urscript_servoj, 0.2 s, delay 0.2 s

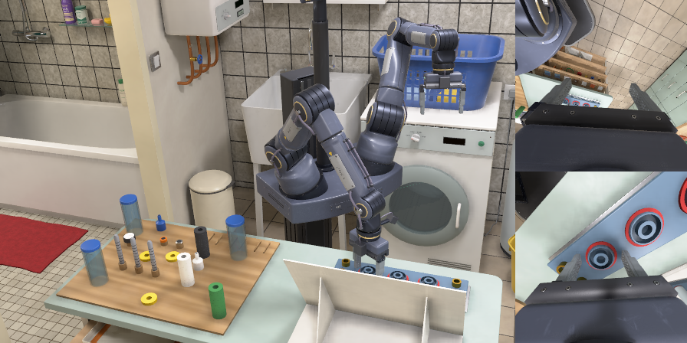R joints -12 46 -13 101 -18 36 99, 474 -177 43, 0 0 -100, 99 16 0, 76. L joints -32 -31 -16 116 -24 88 -19, 248 281 353, 16 -11 -98, 56 83 0, 110. Torso joints 589. Base. Camera 1595 -1024 1125, -80 37 -47, 46 89 -8
servoj([-0.2118, 0.8011, -0.2277, 1.7617, -0.3176, 0.6354, 1.7243]) # right
rq_move(80) # right
servoj([-0.5548, -0.5398, -0.2764, 2.0283, -0.4141, 1.5442, -0.3266]) # left
rq_move(0) # left
set_torso([0.589])
set_base([0.000, 0.000, 0.0000])

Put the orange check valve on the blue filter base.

servoj([-0.2057, 0.6308, -0.2312, 1.8172, -0.3210, 0.7388, 1.6478]) # right
rq_move(163) # right
set_base([0.000, 0.000, 0.0001])
